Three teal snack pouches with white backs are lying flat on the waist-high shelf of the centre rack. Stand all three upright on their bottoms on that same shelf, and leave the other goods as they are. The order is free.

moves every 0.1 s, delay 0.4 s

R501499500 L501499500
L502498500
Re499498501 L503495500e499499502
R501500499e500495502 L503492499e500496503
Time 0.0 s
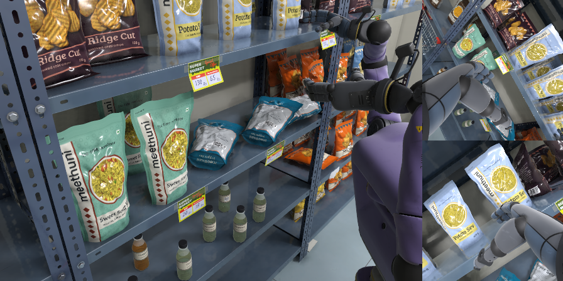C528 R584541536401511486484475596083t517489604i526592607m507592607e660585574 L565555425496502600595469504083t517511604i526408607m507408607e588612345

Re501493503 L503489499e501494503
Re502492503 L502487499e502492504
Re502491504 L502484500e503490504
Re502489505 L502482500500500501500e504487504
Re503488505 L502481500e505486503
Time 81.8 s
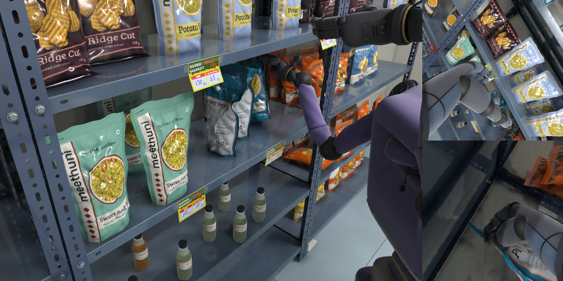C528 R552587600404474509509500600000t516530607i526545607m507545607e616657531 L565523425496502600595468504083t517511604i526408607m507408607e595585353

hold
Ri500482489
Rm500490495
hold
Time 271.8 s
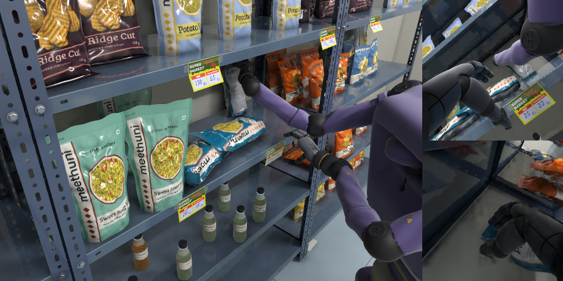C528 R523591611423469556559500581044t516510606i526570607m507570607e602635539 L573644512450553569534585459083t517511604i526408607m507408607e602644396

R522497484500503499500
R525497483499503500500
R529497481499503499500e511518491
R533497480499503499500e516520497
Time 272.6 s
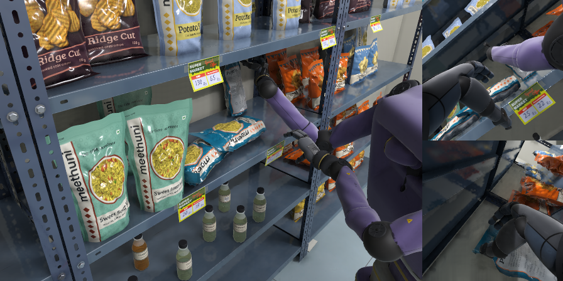C528 R540590599427473562565500576044t516510606i526570607m507570607e607649530 L573644512450553569534585459083t517511604i526408607m507408607e602644396

R504498497
hold
hold
hold
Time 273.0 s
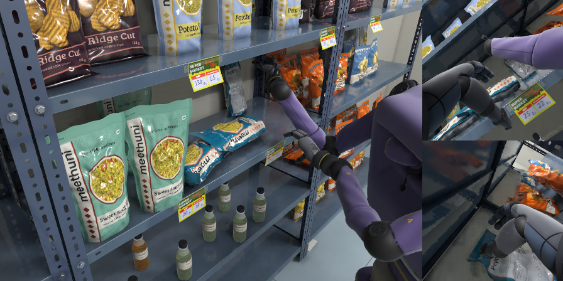C528 R551590593428474564566500575044t516510606i526570607m507570607e614655531 L573644512450553569534585459083t517511604i526408607m507408607e602644396

hold
R502501500503497490500t500512500i500488500m500488500
R503504500506493479500
R504507501508491475500t500504500i500498500m500499500e524510522
R503509501509491475500t501512498i500493498m500497499e526508526
R502512501509492475500t500503499i500496499m500497499e527506527
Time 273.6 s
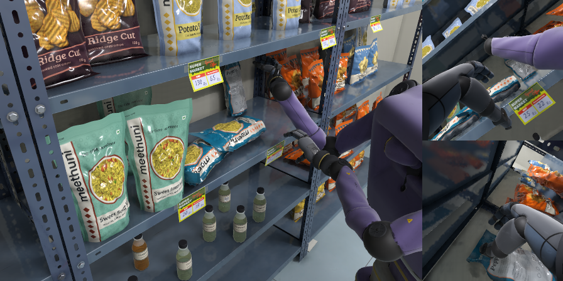C528 R551590593427475564566498575044t516510606i526570607m507570607e614656531 L573644512450553569534585459083t517511604i526408607m507408607e602644396

R502515501509492475500t501512497i500488497m500492498e527503528
R502517502509493476500t500499500i500498500m500498500e529500530
R502519502510493476500t500505499i500497499m500499500
R501521503510493475500t500494501i500502501m500502501
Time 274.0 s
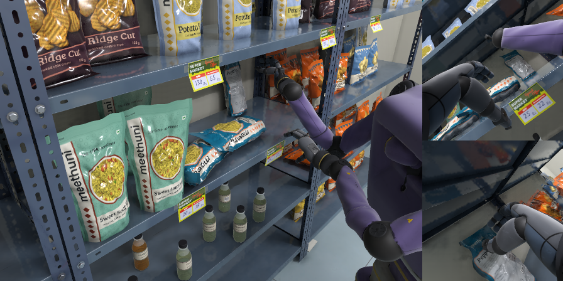C528 R552595594414498552550468581024t517522605i526561606m507561606e624660539 L573644512450553569534585459083t517511604i526408607m507408607e602644396

R501523503510494475500t500496501i500502501m500502501
R501526504510494476500
R501528504510494476500e528485527
R501530504510493476500
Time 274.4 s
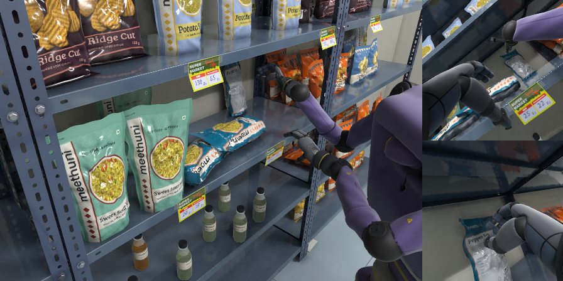C528 R552603595413524543523442578014t517527604i526556606m507556606e637660552 L573644512450553569534585459083t517511604i526408607m507408607e602644396

R500532505510493476500
R499535506511493476500
R498537506511493476500
R498540508510492476500e511476520
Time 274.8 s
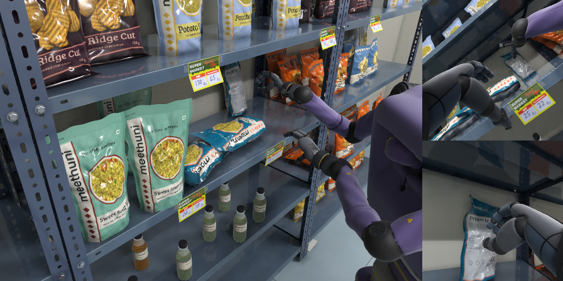C528 R552616597423548541492428569020t517522605i526558606m507558606e649655563 L573644512450553569534585459083t517511604i526408607m507408607e602644396

R497538508508492477500e507475519
R499523505505495486500e502484511
R501506501
hold
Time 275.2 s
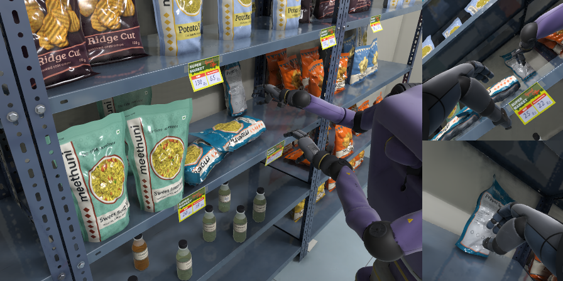C528 R551633600439567543458428555020t517522605i526558606m507558606e658648572 L573644512450553569534585459083t517511604i526408607m507408607e602644396

hold
hold
hold
R500498499
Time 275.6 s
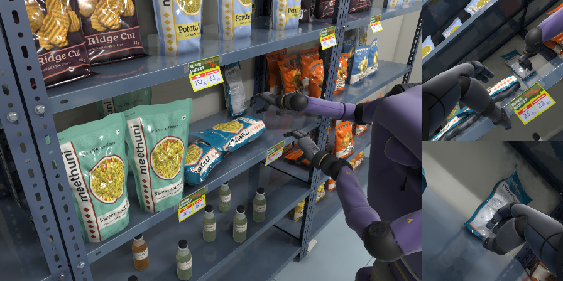C528 R551642602449574543443433547020t517522605i526558606m507558606e661641577 L573644512450553569534585459083t517511604i526408607m507408607e602644396

hold
hold
R501498499
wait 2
R494506505
R486514511
R483514514
R484509513
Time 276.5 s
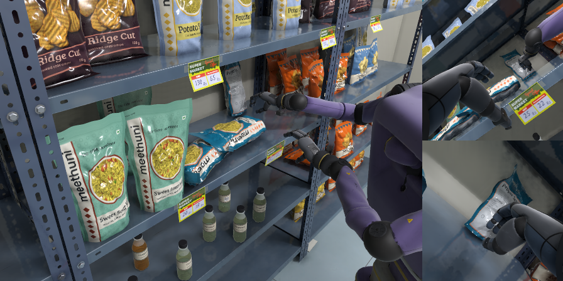C528 R550642602449574543443433548020t517522605i526558606m507558606e661641577 L573644512450553569534585459083t517511604i526408607m507408607e602644396

R487504510
R490501508
R493499507
R494498506
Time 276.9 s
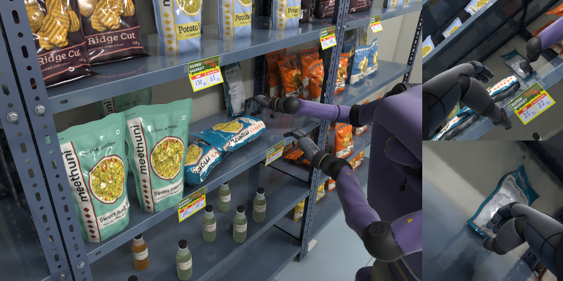C528 R544647607449574543443433548020t517522605i526558606m507558606e656642576 L573644512450553569534585459083t517511604i526408607m507408607e602644396

R495498505
R495498504
R495498504
R496498504
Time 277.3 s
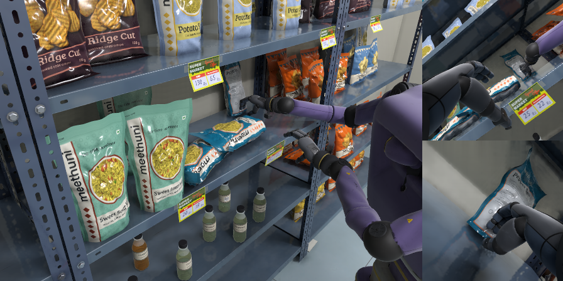C528 R540649611449574543443433548020t517522605i526558606m507558606e651643575 L573644512450553569534585459083t517511604i526408607m507408607e602644396

hold
hold
hold
hold
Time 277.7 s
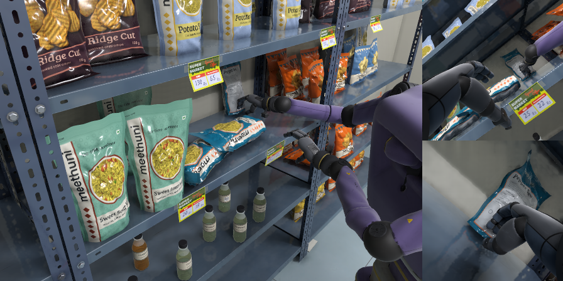C528 R537649613449574543443433548020t517522605i526558606m507558606e648642574 L573644512450553569534585459083t517511604i526408607m507408607e602644396

hold
hold
hold
hold
Rm500502501
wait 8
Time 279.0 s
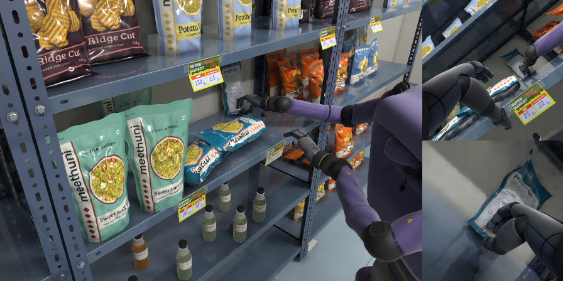C528 R537649613449574543443433548020t517522605i526558607m507558607e647642574 L573644512450553569534585459083t517511604i526408607m507408607e602644396

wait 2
R500498501
R498498502
R497498502
R497498502
R498498503
R499498502
R500497501
hold
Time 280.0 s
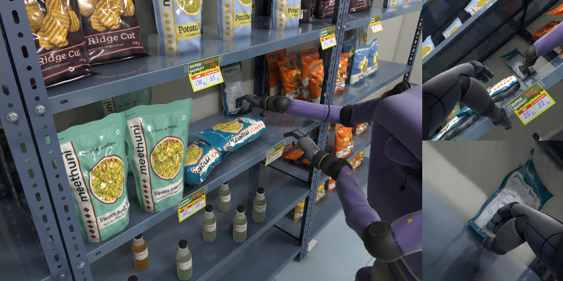C528 R536649614449574543443433548020t517522605i526558607m507558607e646642574 L573644512450553569534585459083t517511604i526408607m507408607e602644396

hold
hold
hold
Rm500503500
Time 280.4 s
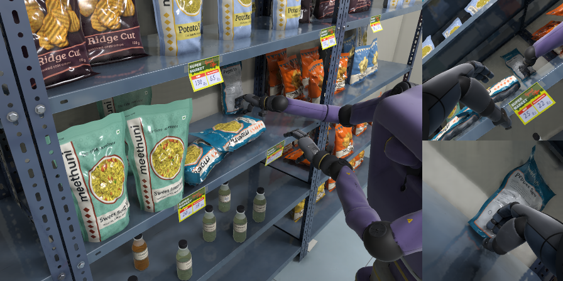C528 R535649615449574543443433548019t517522605i526557606m507557606e645641574 L573644512450553569534585459083t517511604i526408607m507408607e602644396

hold
R501498499m500503501
hold
hold
Rm500503501
hold
Rm500504501
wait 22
Ri500499500
hold
hold
hold
hold
hold
hold
Rm500503500
hold
hold
Rm500503501
hold
hold
hold
hold
hold
hold
hold
hold
hold
hold
R504497497 L496498478500499500500
R507496494 L490498457500498500500e496500461
R510493491m500503500 L488498448501497500500e496498454
R513493490i500499500m500501500 L489497450501497500500e499497455
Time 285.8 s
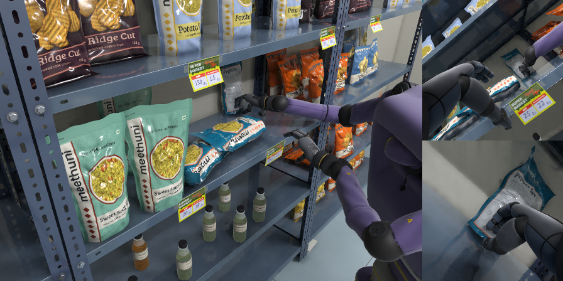C528 R535649615449574543443433548020t517522605i526558607m507558607e645641574 L573644512450553569534585459083t517511604i526408607m507408607e602644396

R515493488m500500499e513496505 L489498451500498500500e503497456
R517492486i500499500m500499500e515496505 L488498451500498500500e506495456
R521490483 L488499450500497500500e509495456
R523488479 L488498450500497501500e511494457
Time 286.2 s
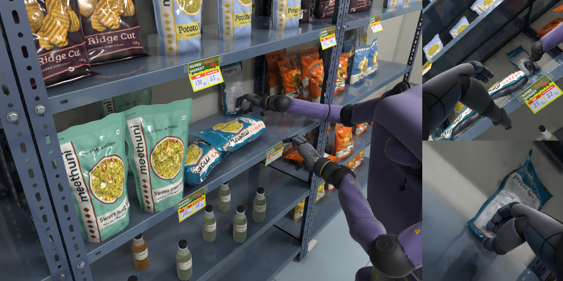C528 R537647613449574543443433548021t517522605i526559607m507559607e647641575 L570644497449553568535585461083t517511604i526408607m507408607e600644382

R519483469500501500500 L489498451500498501500e513493459
R513479459500503500500 L489498451500498500500e516493460
R508478453501504500500 L488498450500497500500e519493462
R504479452501504500500 L488498450500497500500e521492464
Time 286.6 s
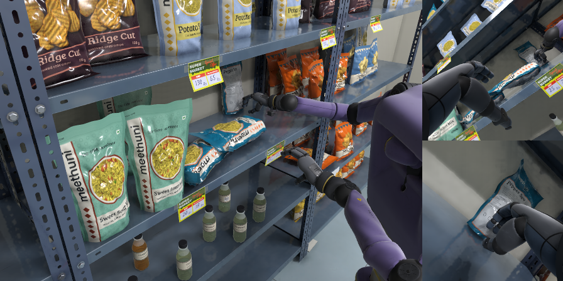C528 R544644608448574543443433548020t517522605i526558607m507558607e655640577 L564644476446553566537585462083t517511604i526408607m507408607e603642362

R501481452501503501500 L489498450500498500500e523493466
R498483451501503501500 L489498451500498500500e524494469
R495485450502502501500 L488498451500497500500e525495473
R492486450502501502500 L488498451500497500500e527497476
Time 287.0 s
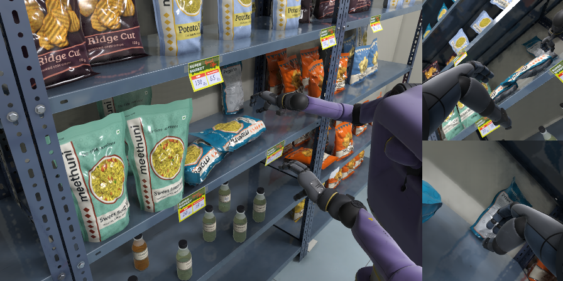C528 R550637592450574545445433549020t517522605i526558607m507558607e656642576 L558643454443553563538585463083t517511604i526408607m507408607e610639344

R490489451502501502500 L488499450500498500500e528500480
R488492453502501502500 L489498452501498500500e528506485
R489494459502500502500 L491498459501498500500e525511492
R490496466502499502500 L492498467500498500500e522516499
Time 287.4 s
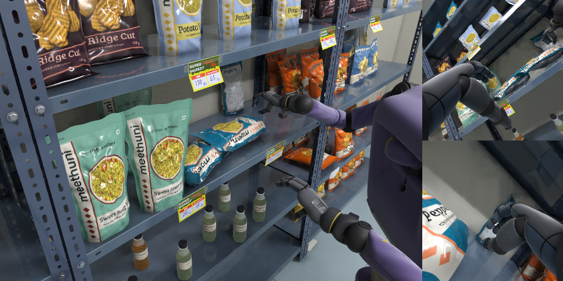C528 R548630570451572549448431550020t517522605i526558607m507558607e643647569 L552643433441553561539585464083t517511604i526408607m507408607e620635330

R491498470502498503500 L493498471
R490500466502498503500 L492499467500498500500
R488500461503497503500 L490499460500497500500
R486501458503496504500e482502475 L492497466
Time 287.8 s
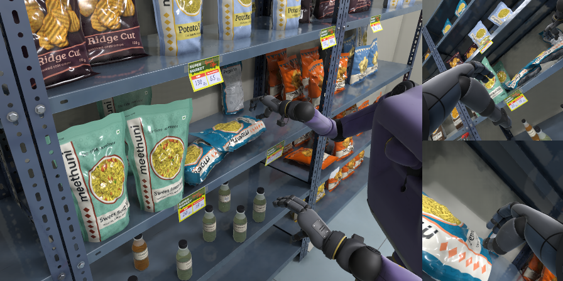C528 R543627550450570551450428549020t517522605i526558607m507558607e629651557 L547643412439552560540585466083t517511604i526408607m507408607e633637323

R485503456503495505500e484502476 L498497484
R485505454504493506500e487503474
R485507453504492506500e490503475
R486508454504491507500e492503477
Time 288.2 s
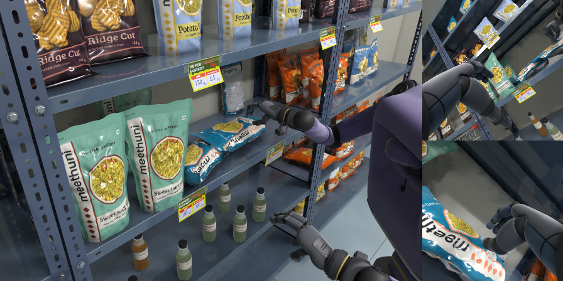C528 R538627535446566552452425545020t517522605i526558607m507558607e621653547 L543643397438553558542585467083t517511604i526408607m507408607e642648327

R487510454505490507500e494503480
R490508464504491506500e495501486
R496503483
L501498501
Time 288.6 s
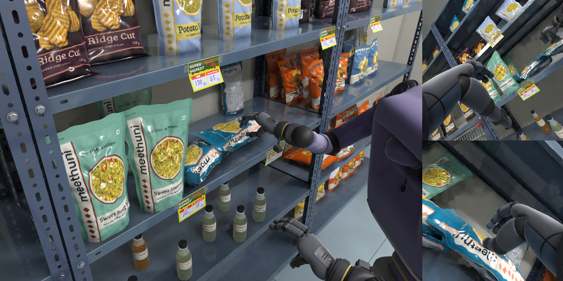C528 R530629515436558551454419536020t517522605i526558607m507558607e615654536 L542642393437553557542585467083t517511604i526408607m507408607e644650328

hold
hold
hold
hold
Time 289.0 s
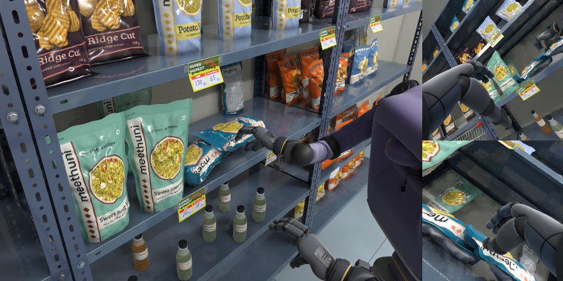C528 R525632500427550546458413526020t517522605i526558607m507558607e613655530 L542643393437553557541585467083t517511604i526408607m507408607e644650328

R501499503 L500499502
R501499504
hold
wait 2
R496506501t500497500i500504500m500504500
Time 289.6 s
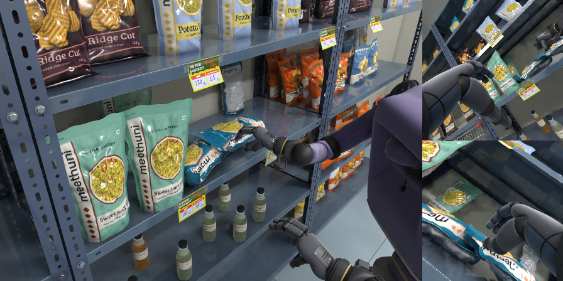C528 R525632500427550546457413527020t517522605i526558607m507558607e614655530 L542642393437553557541585467083t517511604i526408607m507408607e643650328

R490512503t500493500i500507500m500507500
R486513507
R484509510
R484505513
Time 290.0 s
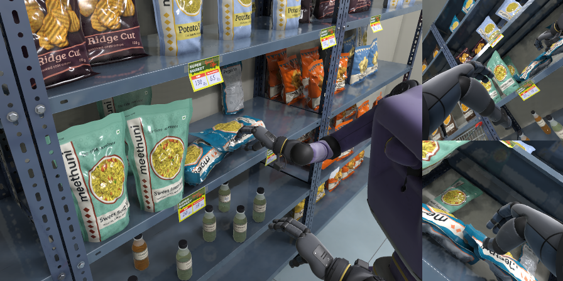C528 R525633501427550546458413527020t517522605i526558607m507558607e614655531 L542643393437553557541585467083t517511604i526408607m507408607e643650328

R484502514
R486500513
R489498511
R492498509
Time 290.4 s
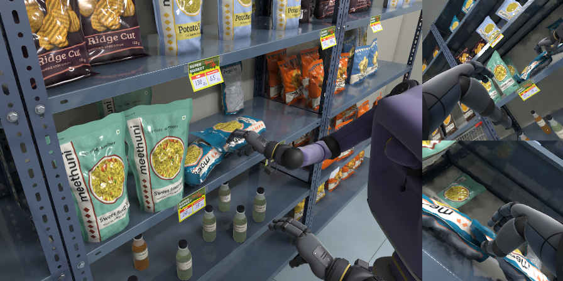C528 R518638504427550546457414527033t517516605i526565607m507565607e613655530 L542643393437553557541585467083t517511604i526408607m507408607e643650328

R495498506
R498498503
hold
R501499501
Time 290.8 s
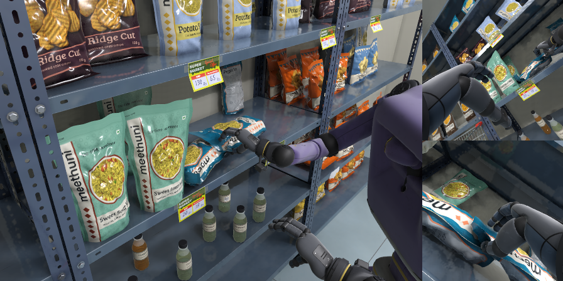C528 R512639509427550546457414527034t517515605i526565607m507565607e612653532 L542643393437553557541585467083t517511604i526408607m507408607e643650328

Rt500501501
hold
hold
Rt500501500
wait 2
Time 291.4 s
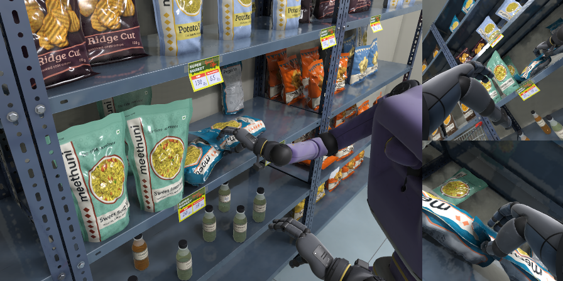C528 R511638510427550546457414527034t517515606i526565607m507565607e611652532 L542643393437553557541585467083t517511604i526408607m507408607e643650328

hold
hold
Rt500501499
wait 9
Rt499500501
hold
hold
hold
hold
hold
Rt500500499
Rt501500499
hold
hold
Rt500501500
hold
hold
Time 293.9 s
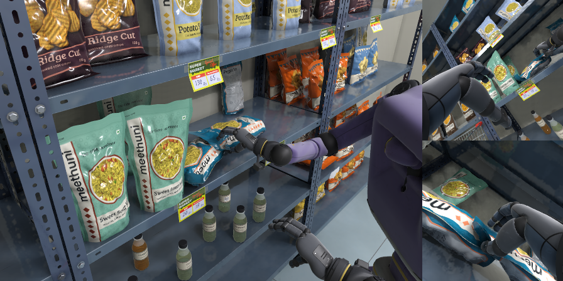C528 R511639510427550546457414527034t517515605i526565607m507565607e611652532 L542643393437553557541585467083t517511604i526408607m507408607e643650328

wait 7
R500499501t500504501i500496500m500496500
R500499502i500494500m500494500
R499499502t500505500
R499500503t500506500i500494500m500494500
R499500503t500506500i500494500m500494500
R499499503i500494500m500494500
R499499503t500506500i500494500m500494500
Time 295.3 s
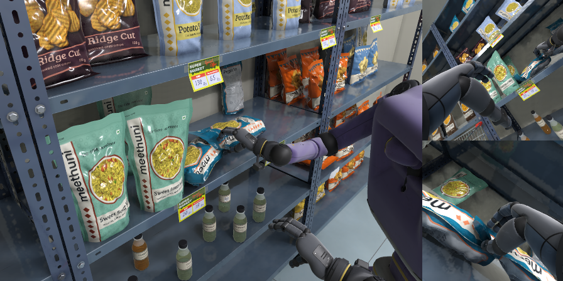C528 R511639510427550546457414527027t517518606i526561607m507561607e611652532 L542643393437553557541585467083t517511604i526408607m507408607e643650328

R499499503t500507499i500494499m500494499
Rt500507499i500494499m500494499
R500499501t500507500i500494500m500494500
R500499501
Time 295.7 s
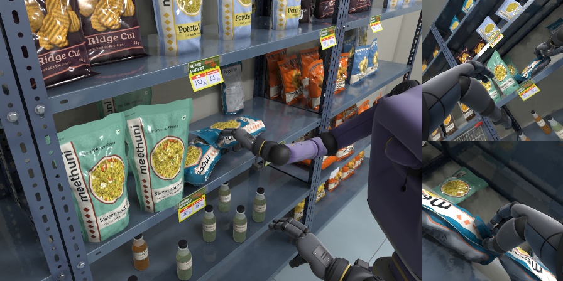C528 R510639511427550546457414527017t517522606i526554607m507554607e611652532 L542643393437553557541585467083t517511604i526408607m507408607e643650328

R500499501t500506500i500495500m500495500
R501498501t500508499i500494500m500494500
R501497501t500509499i500494499m500494499
R501496501
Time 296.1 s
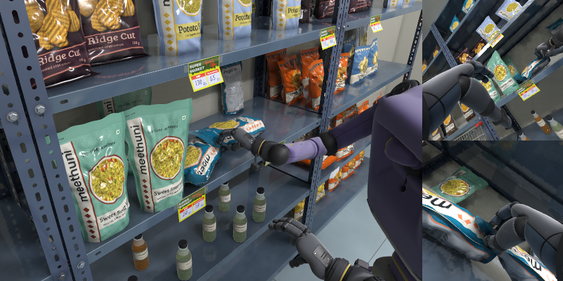C528 R509639512427550546457414527004t517528606i526548607m507548607e611652532 L542643393437553557541585467083t517511604i526408607m507408607e643650328

R501494501t501514495i500492495m500495497
R501491501t502525490i500485491m500491495
R501489501t504532484i500480487m500487493e495494502
R501492501
